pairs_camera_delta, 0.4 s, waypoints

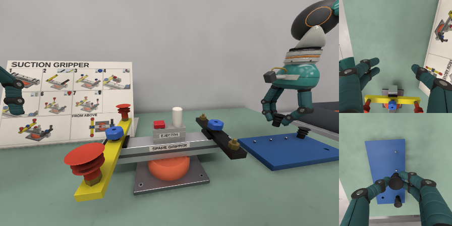R 326 15 336, 0 94 35, -16 -34 92, 16, tips 0 -18 145, 12 15 147, -12 15 146. L -311 5 193, 0 94 34, -16 -34 93, 69, tips 0 44 145, 12 -43 147, -12 -43 147. Base. Head -24 20. Camera 228, 0 -94 -34

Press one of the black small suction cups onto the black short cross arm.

R: position x=-131 y=-63 z=-21 rotation rx=-0.2 ry=+0.0 rz=-0.1 grip=-15 thumb thumb_x=+0 thumb_y=+17 thumb_z=-7 index index_x=+0 index_y=-17 index_z=-7 middle middle_x=+0 middle_y=-14 middle_z=-6 | L: position x=+0 y=+0 z=+0 grip=+1 thumb thumb_x=+0 thumb_y=+0 thumb_z=+0 index index_x=+0 index_y=+0 index_z=+0 middle middle_x=+0 middle_y=+0 middle_z=+0 | base forward=+0 left=+0 turn_left=+0.0
